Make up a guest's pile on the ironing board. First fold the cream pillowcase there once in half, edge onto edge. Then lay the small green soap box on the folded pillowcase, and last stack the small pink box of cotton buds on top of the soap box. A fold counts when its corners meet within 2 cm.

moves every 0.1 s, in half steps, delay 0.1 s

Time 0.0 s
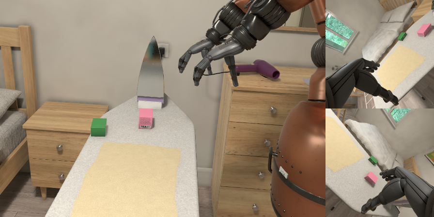C523 R533588547500600500400500506081t513490603i518589604m503590605r489590602e614490554 L538573469501600500600499494081t513510603i518411604m503411605r489410602e613486424

hold
R500504500 L500504500
R500514500e500514500 L500514500e500514500
R500526500e502528501 L500526500e503530499
R500538500e502540501 L500538500e503540499
R500548500e496544499 L500546500e497542501
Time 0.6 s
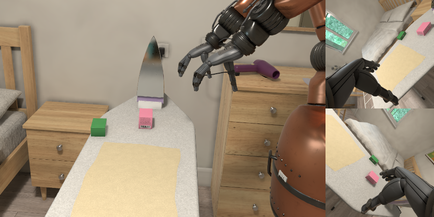C523 R532594547500600500400500506081t513490603i518589604m503590605r489590602e613496554 L538579469501600500600499494081t513510603i518411604m503411605r489410602e613491424

R502554501e492544499 L502554501e495542503
R502548501e496542501 L501548498e497540501
R500540500e500540500 L500540500e500540500
R501538498e500540500 L502536501e501540498
R501538498e500540500 L500538500e500540500
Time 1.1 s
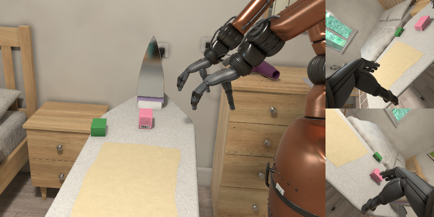C523 R532607547500600500400500506081t513490603i518589604m503590605r489590602e612508554 L538592469501600500600499494081t513510603i518411604m503411605r489410602e612503425

R500538500e502538501 L500538500e500540500
R500536500e503538499 L500538500e503540499
R502540501e500540500 L501540498e500540500
R502538501e500540500 L502536501e500540500
R500538500e500540500 L502538501e500540500
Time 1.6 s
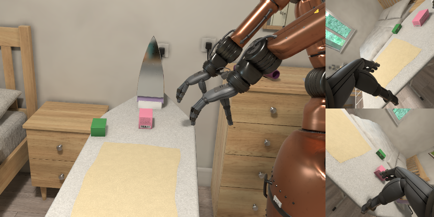C523 R533618547500600500400500506081t513490603i518589604m503590605r489590602e612518554 L538603469501600500600499494081t513510603i518411604m503411605r489410602e612514424

R500534500e504538501 L500534500e503540499
R500524500e510534501 L500524500e507536498
R500510500e508518501 Le505520497
hold
L500500500
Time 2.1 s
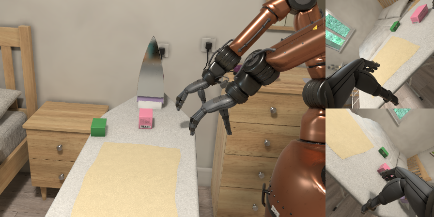C523 R533623547499600500400499506081t513490603i518589604m503590605r489590602e614525555 L538608469501600500600499494081t513510603i518411604m503411605r489410602e613521424

R500500500
hold
R501500498t500504501i500496501m500495500r500495500 L500500500t500496501i500504501m500505500r500505500
R497500489502494501500i500495501 L490502499499506502500i500505501
R491500474503486503500t500504501m500495500r500496500 L475504500496514505500t500496501m500505500r500505500
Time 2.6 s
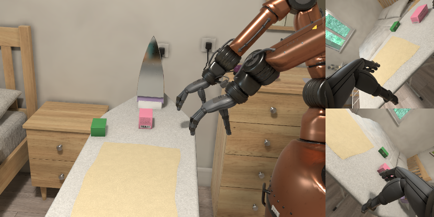C523 R532623546499600501400499504080t513493604i518585605m503586605r490586602e613525554 L537608469500600500600500492080t513507604i518415605m503414605r490414602e613521424

R486500458505478506500t500506501i500498501m500499500 L460508502493522508500t500494501i500502501m500501500r500502500
R484500445506472506500t500501500i500499500m500499500r500499500 L449510503492528512500t500499500i500501500m500501500
R483500440506468506500i500499500 L443510501492530512500i500501500
R483500440506468506500 L443510501492530512500
R481500440506468508500i500504499 L443510501491532514500i500496499
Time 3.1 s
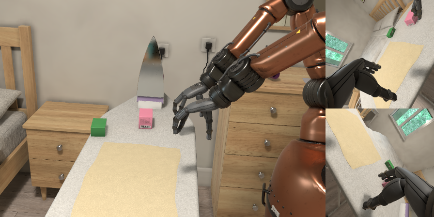C523 R528623531493600506403494478075t513495604i517580607m503584605r490584602e609527553 L523611470490599494594508467074t513505604i517420607m503416605r490416602e604524427

R481500440506466508500i500505498 L442510503491532514500i500495498
R483498440506468506500 L443512501492530512500
R483498440506468506500i500500499 L443510501492530512500i500500499
R484498445506470506500 L449508501492528512500
R485500453505474506500 L453508502494526511500
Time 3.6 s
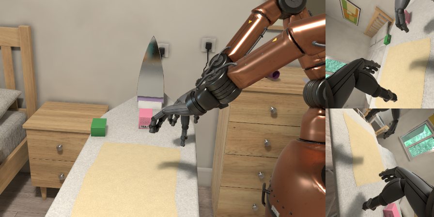C523 R523623515484598508414491449076t513495604i518583605m503584605r490584602e602529552 L507614470476597491579514440076t513505604i518417605m503416605r490416602e593528429

R485500453505476506500 L456506501494524511500e462530475
R486500452505474506500 L454506500493524510500e452548439
R484498445506472506500 L449508496493526510500
R482498444506470506500 L444510499492530512500
R483500442506468508500 L443510501491532514500
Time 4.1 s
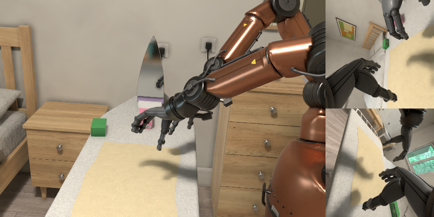C523 R518623501476597508431490428076t513495604i518583605m503584605r490584602e595532547 L493617470464593492560516422076t513505604i518417605m503416605r490416602e580543414

R483500442506468508500 L443510501491532514500
R483500442506468506500 L442510498491532514500
R481500440506468506500 L442512498491532514500
R481502440506468508500 L444514499491532514500
R483504442506468508500 L445520501491532514500
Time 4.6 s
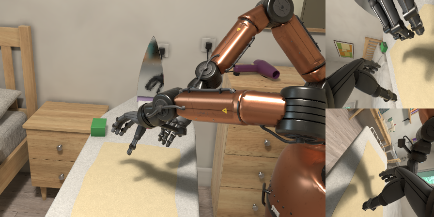C523 R513624484467594506458491410076t513495604i517583605m503584605r490584602e588536538 L477620470452588498532515406076t513505604i518417605m503416605r490416602e567571404

R483508442506468506500 L447526502489532515500
R484516445506468506500 L450530499489532515500
R485524447506468506500 L454534500491532514500
R486534458506472506500 L461542502492528512500
R489542467505476506500 L468546500493524510500
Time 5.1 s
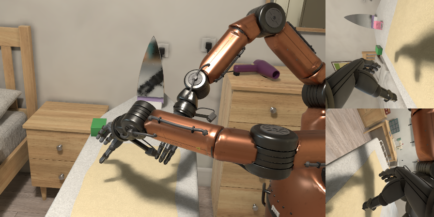C523 R509629469461592501487495401076t513495604i517583605m503584605r490584602e579543529 L463629471442581508501510400076t513505604i517417605m503416605r490416602e558593414

R495540482501486504500 L477542499496516507500
R498536493499494502500 L487536502
R501522498 L493522502497500501500
hold
hold
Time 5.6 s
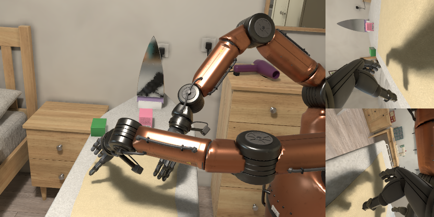C523 R508637466459591499494496400076t513495604i517583605m503584605r490584602e574549529 L460637471441580510493507400076t513505604i518417605m503416605r490416602e556599421

hold
hold
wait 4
R500516500 L504514501
R502532501 L508528502501500498500
R500534500 L506534502
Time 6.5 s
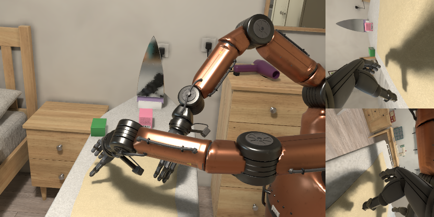C523 R508641466459591499494496400076t513495604i517583605m503584605r490584602e572552530 L460640471441580510494507400076t513505604i518417605m503416605r490416602e556600420

R500530500 L504530501499500497500
R502524501 L504524501
R502516501 L502516501
Rt501501500 L500510500
L498508499t502499500
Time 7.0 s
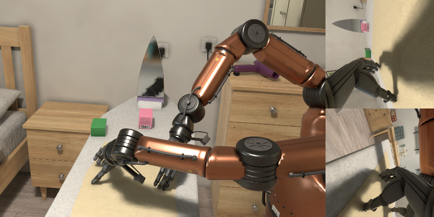C523 R508645466459591499493496400077t510494604i516583605m503584605r490584602e570555531 L461645472442581509494507400077t510506604i517417605m503416605r490416602e556602420

Rt503501501
Ri502500501 Lt504498501
Rt503503501i502499501r500496500 Lt503497501i500501500r500504500
Rt502509501i501495501m500498500r500493500 Lt503493502i500504501m500502500r500507500
Rt502517502i501491501m500495500 Lt502497500i500502500m500503500r500502500
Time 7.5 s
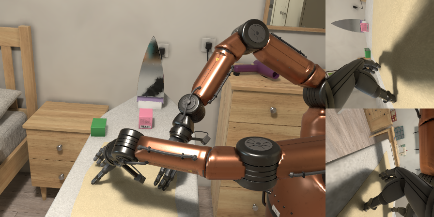C523 R508644466459591499493496400076t511495604i517583606m503583605r490580602e570555531 L461645472442581509494506400075t510505604i517418605m503417605r490420602e556602420

Rt503525501i500486501m500493500 Lt502493501i500504500m500502500r500503500
Lt502486502i500506501m500503500
Rt504517500r500499500 Lt503483502i500508501m500504500r500504500
Rt504511499i501491500m500498500r500497500 Lt503484501i500508501m500504500
Rt504507499m500498500r500496500 Lt504481499i500511500m500505500r500502500
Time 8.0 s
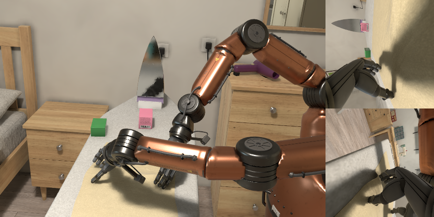C523 R508644466459591499494496400053t509511605i516576606m503576605r490576602e570555532 L461645471442581509494507400059t509495605i517424606m504422605r490424602e556602420

Rt504507499i501491500m500496500r500495500 Lt504483499i500511500m500505500r500502500
Ri501491500m500495500r500493500 L498506499503500499500t504484498i500512499m500507500r500505500
Rt504504500r500494500 Lt503490498i501511499m500507500r500508500
Rt504501500i501493500r500498500 Lt502498499i501505499m500504499r500505500
Rt504500500i501501500r500499500 Lt501508501i501500500m500501500r500502500
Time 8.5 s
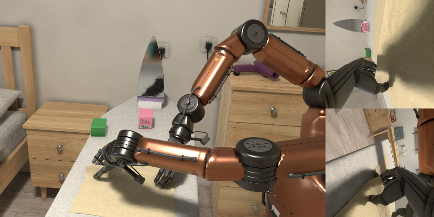C523 R508645466459591498494495400047t509513604i516574605m503571605r490568602e570555532 L461645472442581510494508401033t512478603i517434605m504431605r490431602e556603420

Rt504495500i502495500m500499500r500502500 L499506497500500500500t501513501i501496500m500499500r500498500
R499512502498502499500t504498500m500496500r500499500 Lt501511501i501499500m500501500r500501500
R499512502i501495500 L499506497503500499500t502510500i501499500m500502500
R501512504501500498500t504503500i501495500m500495500r500496500 Lt502504500i501503500m500505500r500504500
Lt502496500i500502500m499500500r500505500
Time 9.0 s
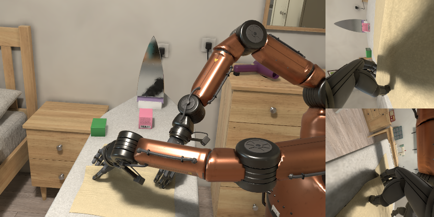C523 R508645466458591497493494400046t509512604i517574605m504567605r490567602e570556533 L461645472442580511494509401040t510486604i518433605m504433605r490432602e556603420

Rt504504501i501500500m500495500r500495500 Lt503489499i500506500m500501500
R501512504498500499500 L501504498503500499500t503482497i500510499m500502500r500503500
Rm500495500r500495500 L500504500t504479495i500513498m500505499r500503500
R499512502499500497500t504504500 Lt503484496i500512498m500506499r500504500
Rt505504500i500496501m500499500r499500500 L499504497502500501500t501490497i500510498m500506499r500505500
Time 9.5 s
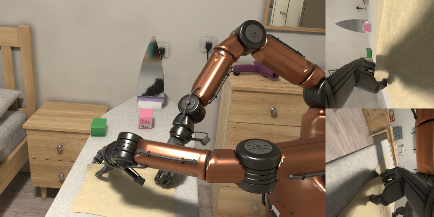C523 R508645466458591497493493400041t508514604i517575605m504560605r490560602e570556534 L461645472442580512494511401012t514465600i517443604m503438604r490438602e556604420

Rt505512498i500491500m500498499r500501500 Li500508499m500505500r500505500
R498510499498498499500t506521496i500486499m500495498 Lt500496499i500507498m500505499r500505500
Rt506521495i500485499 Lt500499501i500505499m500503500r500504500
Rt505516496i501486499m500495499r500498500 Lt500496499i500507498m500504499r500504500
Rt502509498i501486499m500495500r500496500 Lm500503500
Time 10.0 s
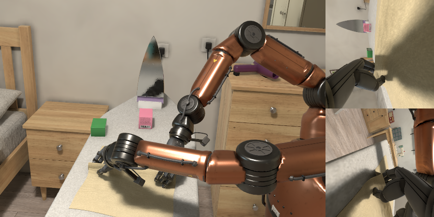C523 R508645465458591495494492401015t513534600i516568605m504555604r490561602e569557535 L461645472442580513493512401002t514460600i517447604m503445604r490445602e556604419

Ri501486499m500495500r500495500 Lt500494498i500508498m500503500r500503500
Rt501504499i501486498m500495499r500495500 Li500509498
Rt500504499i501487498m500495499r500496500 Lt501493498m500502500r500502500
Rt500504499i501487498m500496499r500496500 Li500510497m500503499r500502500
Rt500505498m500496499r500497500 Lt501492497r500503500
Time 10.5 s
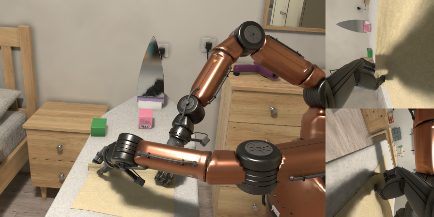C523 R508645465458591495494491401004t514539600i516561605m503550604r490554602e569557535 L461645472442580513493512401000t514460600i517447605m503447604r490448603e556604419

Ri501489498m500495499r500497500 Li500511496m500504499
Rt501505498i501489498
Rt501506498m500494499r500498500 Lt501492496
hold
Rt501507497i500489498m501494498r500498500
Rt501508497m501493498
Rt502515492i500484495m501491496 L496504499t502484492i500516495m501505498
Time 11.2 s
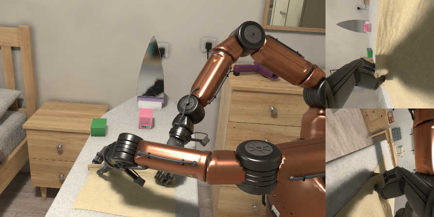C523 R508644465458591495494491401002t514539600i516558605m504549605r490549602e569557535 L461645472442580513493512401000t514460600i517447605m503448604r490450603e556604419

R499510508t502517491i501483495m500490496r500499500 Lt502483491i500517494m501506498
Rt502517490m500489495r500498500 L498504499t502482490r500501499
Rt502518490 Lt502481489i499518493m500507497r500502499
R501504504i500486495 L498498499
R501492504m501488495r500499500 L498488499r500502500
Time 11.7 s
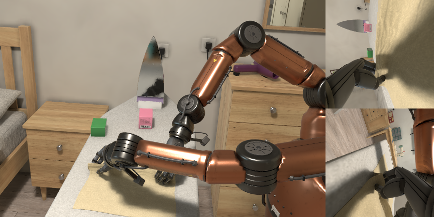C523 R508644466458591495494492401000t514541600i517554604m503549605r490547602e569557535 L461645472442580513493512401000t515460601i519448605m504448604r490451602e556604419

R501474503t502518490i500485495 L499472497r500502500
R503454497t502516492i500487496r500499500 L503452497t500487493i498515494m500505498
R507434490t500509496i499492498m500491496 L507434492t499494498i498510497m500503500e503468484
R509420484t500504499i499495499m500492497r500499500 L509422484t499496498i498509497m500502499e506464481
R514412477t500505498r500499500 L512412475t499495498
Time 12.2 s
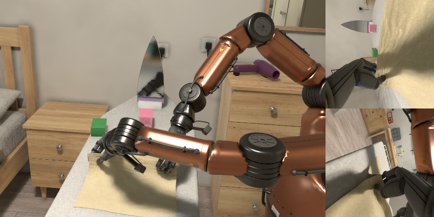C523 R509631464459591496494492400000t514539601i517553605m503548606r490546602e577546530 L462631470442580513494511401000t515461601i518448605m504449605r489452602e557596416

R518410468r500499500 L514410469r500502500
R522412465i500494498r500499500e549456465 L517412466i500509497
R520412464500502500500e548460469 L518412464
R519418466 L517418466t500491496i500511496m500503499
R519422466 L517422467t500492497i499510497
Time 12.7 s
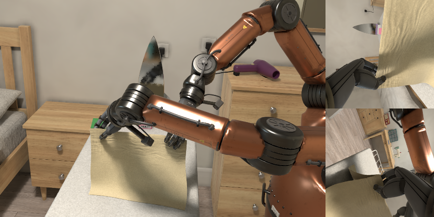C523 R514607455459591496493492401000t514538602i518552604m503547606r490545602e590533520 L466607460442580513494511401000t514461601i518448605m504449604r489453603e561583409

R517436472e539478468 L513436473t500494498i499509498m500502500
R512452481e529486476 L509454480t500492497i499510497
R508472488 L506472489t501489495i500512496m500503499
Lt501485493i500514495m500505498
Lt501482491i499515494m500506498
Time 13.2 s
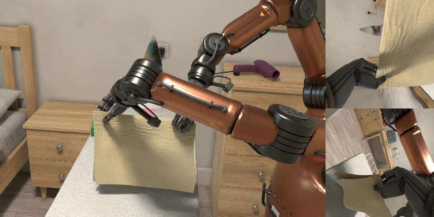C523 R517596450459591496493493401000t514538602i518552604m503548606r490545602e596530515 L469596455442580513493511401000t515461602i518449606m503449604r489453603e563577408

Lt501484492m500505498
L500500500t500492496i499510496m500503499
Rt500508496m501492496 Lt500491496
R502498501t501511495i499493498m501491496 Lt500488495i500512496m500504499
R503500505t500507498i500495499m501493497 L501502504t500490496i499511496m500503499
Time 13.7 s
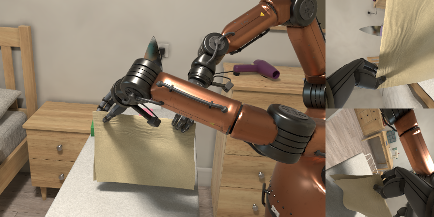C523 R517596451459591496493493401000t514538602i518552604m503547606r490545602e596530515 L469596455442580513493511401000t515461602i518449606m503450605r489453603e563578408

R504508520 L502510520t500492497i499510497
R504520539t501510496i500493498m501491496 L502520539t500489495i499512496m501504498r500501500
R501534557t500508497i499494498m501491496r500499500 L500534559t500492497i499510497m501503499
R499550569 L497550570
R497558570 L494558572
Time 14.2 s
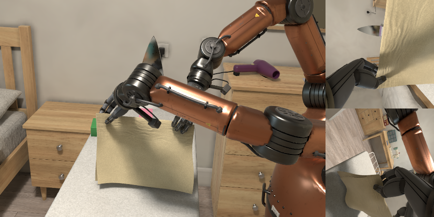C523 R517603462459591496493493401000t514538602i517552605m503548607r490544602e595530524 L469604467442580513494511401000t514461602i517449606m504450605r489454603e561580410

R495562570 L492562571r500501499
R495562570t501511495i500492497m501490495r500499500 L491562568i500511496e478538537
R494564572t501514494i500490497m501489495 L490562570
R495564570t502517491i500489496m501488494 L492562571
R495564570t502520490i499487495m501487494 L493564569t500488495i499512496m500504498
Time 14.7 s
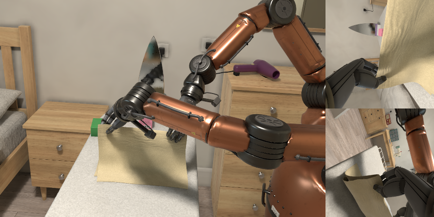C523 R515621482458591496493493401000t514539602i518552605m503548607r490544603e588536538 L467621487442580513493511401000t515462603i518449606m504450605r489454602e556589420

R495562570t503523487i499485494m501486493e474534557 L491562568t500485493i499514495m500505498
R495562568t503524486i499484493e476538555 L491562568t500488494i499512495m500504498
R494558565m503485493r500498499e479538548 L492558565t500490496i499511496r500501500
R495552557t504525486m504486493 L493552556t499491496
R497538543 L496538541m500503499
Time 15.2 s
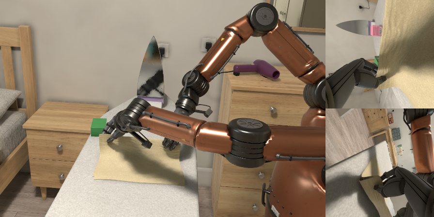C523 R512637500458591496493493401000t512539602i516551605m500546607r489543602e582545552 L464638505442580513494511401000t515462603i518449606m504450605r489455602e553598436

R500526527i501484493 L498524527
R501514511m502485492 L496510511t500488495i499512496m500504499
R499504502 Lt501485493i499514495m500505498
Lt501482491i499516494m500506497
Lt501479489i498518493m500507497
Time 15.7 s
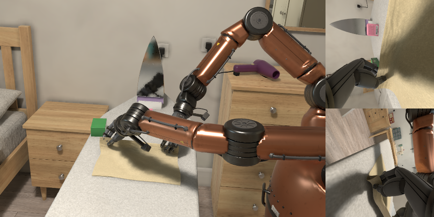C523 R512641504458591496493493400000t515539603i520551605m507548608r489543602e581548554 L464641509442580513493511401000t515461603i519449606m503451605r489455602e553600441

Lt502476486i497520491m500508496
Rt502524486i497485494
Rt500514492i497490496m497490493r500503500 L498498499t500486493i497513495m501503498r500497500
R504500501t498496499i498500499m497502497r500510500 L499498502t496504500i495503498m501496500r500492500
R504504508t498484502i500505501m498509498r500514500 L503500505t495516502i495494500m500492501r500490500
R502506513t499482502i500506501m500509498r500510500 L503504509t497518502i497493499r500492500
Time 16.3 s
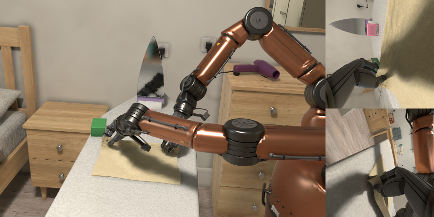C523 R512641504458591496493493400001t513537602i517551604m503549606r489549602e581548555 L464642509442580513494511401001t515463602i520450605m504448605r489450602e553600441

R502508520 L507508517t498515501i498493500r500495500
R502508526t500495501i500502500m500502500 L509508524t500506500i499497500
R504506528 L510504528t500501500
R502500528 L510500528
R502492521 L507492523
